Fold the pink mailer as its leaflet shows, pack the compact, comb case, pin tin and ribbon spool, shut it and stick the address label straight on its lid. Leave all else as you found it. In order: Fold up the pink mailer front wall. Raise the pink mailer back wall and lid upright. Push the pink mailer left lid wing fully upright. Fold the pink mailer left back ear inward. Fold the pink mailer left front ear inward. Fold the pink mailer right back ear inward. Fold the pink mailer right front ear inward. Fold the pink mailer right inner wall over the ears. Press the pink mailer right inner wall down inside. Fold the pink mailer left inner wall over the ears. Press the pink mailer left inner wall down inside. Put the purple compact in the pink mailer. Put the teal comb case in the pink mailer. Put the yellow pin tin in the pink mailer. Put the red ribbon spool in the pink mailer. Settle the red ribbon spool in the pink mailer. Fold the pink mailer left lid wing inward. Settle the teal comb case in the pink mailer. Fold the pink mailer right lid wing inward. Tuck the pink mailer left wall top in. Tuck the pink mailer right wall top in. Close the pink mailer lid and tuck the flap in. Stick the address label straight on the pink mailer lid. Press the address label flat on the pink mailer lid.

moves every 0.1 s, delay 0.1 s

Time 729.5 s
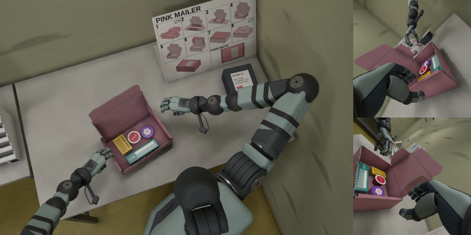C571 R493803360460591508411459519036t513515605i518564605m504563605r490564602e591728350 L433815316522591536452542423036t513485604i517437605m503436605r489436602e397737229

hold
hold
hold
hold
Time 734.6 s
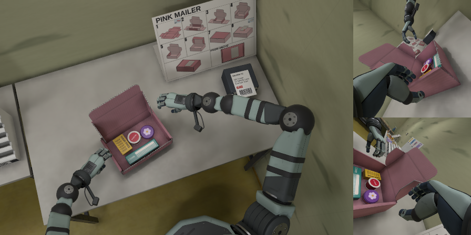C571 R489791360468594509410467529039t513513605i518565605m503565605r490566602e580716320 L433815315523590537453544423036t513485604i517437605m503436605r489436602e417746221

R488462501498510493500
R484466501498510493500 L500500499
R480471501497511493500 L500501499
R476474502496513493500 L500500500
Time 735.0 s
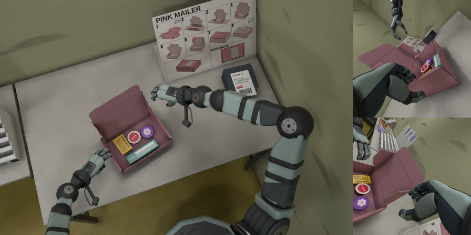C571 R484777361480597510413477543040t513513605i518565605m504566605r490566602e570704314 L433815316522590537453544423036t513485604i517437605m503436605r489436602e417746221

R474476502496513493500
R473476502496513494500 L500499500
R473477501496513494500
R473478501496513494500 L501500499
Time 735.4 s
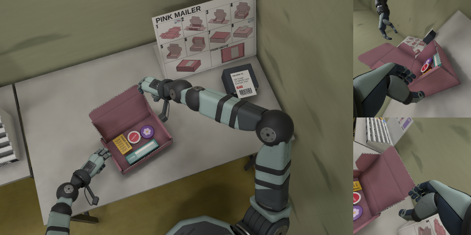C571 R473766363491599506421489561040t513513605i518565605m504566605r490566602e553698308 L433816316523590537453544423036t513485604i517437605m503436605r489436602e417746221

R472480501495513494500 L501500499
R469489500495513494500
R465498499495513494500 L500500499
R463503499495513495500 L500501499
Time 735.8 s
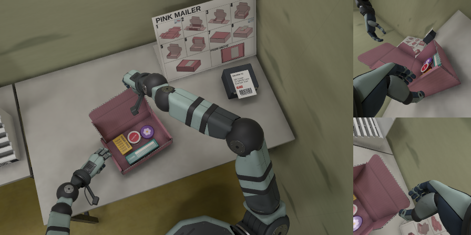C571 R460760363501600499434501575040t513513605i518565605m504566605r490566602e532702303 L433816316522590537453544423036t513485604i517437605m503436605r489436602e417747221

R466503500495512496500
R479501499497508498500
hold
hold
